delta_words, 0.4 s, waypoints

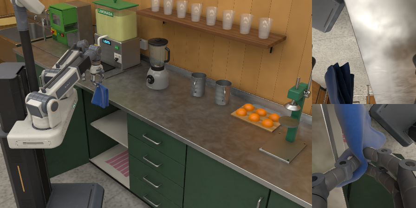R -387 1016 2084, 0 100 1, -71 0 -71, 1, tips 0 -13 145, 12 6 146, -12 4 146. L -464 1072 2331, 29 90 -34, 82 -5 57, 126, tips 0 75 145, 12 -74 146, -12 -74 147. Camera 2073, 0 49 87, 100 -1 0

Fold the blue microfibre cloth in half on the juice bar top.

R right 2 down 70 away 3 tipaway 2 ccw 2 tipright 2 close 1t500522488i500485492m500483491 L right 0t500501500i500500500m500500500
